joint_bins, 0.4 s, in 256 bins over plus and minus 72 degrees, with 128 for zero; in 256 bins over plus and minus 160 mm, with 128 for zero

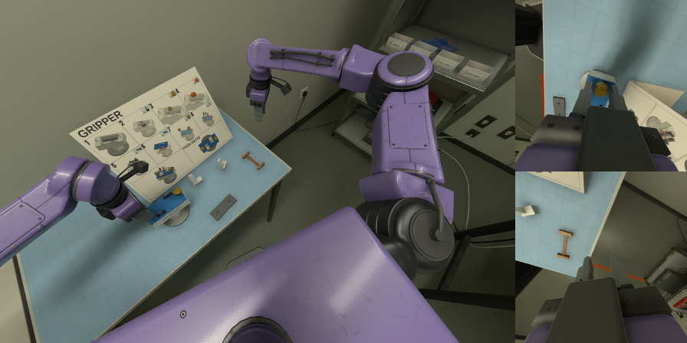R joints 108 44 65 81 -46 -97 12, 583 -270 147, 0 0 -100, 77 -64 0, 34. L joints 79 63 98 128 49 112 -37, 398 199 116, 0 0 -100, 91 41 0, 33. Torso joints 730. Camera 110 -29 627, 45 -22 -87, -44 -90 0

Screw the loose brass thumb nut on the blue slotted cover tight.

128 128 128 128 128 128 128 93 118 127 139 127 122 135 206 91 128
